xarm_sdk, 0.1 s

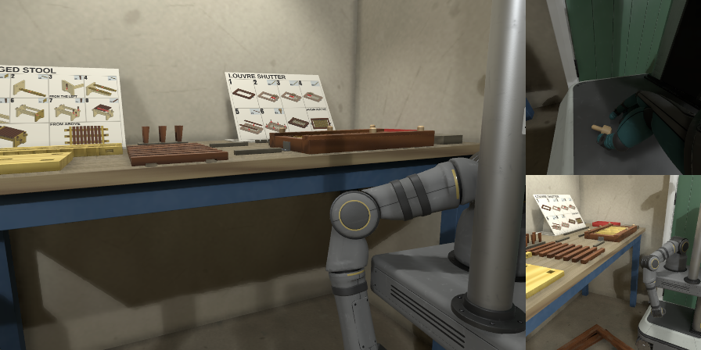R 128 65 270, 49 -45 -74, -67 -74 0, 19, tips 13 17 104, 13 61 105, 5 36 62. Base. Camera -389 582 893, 94 -29 -17, -30 -95 -2
arm.set_servo_cartesian([127.7, 65.5, 270.5, 179.7, -42.2, -42.1])
arm.set_gripper_position(200)
arm.move_thumb(13.1, 17.3, 104.5)
arm.move_index(13.0, 61.2, 105.3)
arm.move_middle(4.9, 36.4, 62.5)
base.move(0.0, 0.0, 0.0)

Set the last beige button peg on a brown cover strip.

arm.set_servo_cartesian([128.3, 62.7, 264.1, 179.8, -42.1, -42.1])
arm.set_gripper_position(193)
arm.move_thumb(12.9, 18.1, 104.5)
arm.move_index(12.9, 61.3, 105.3)
arm.move_middle(4.9, 36.5, 62.6)
base.move(-0.1, 0.0, 0.0)
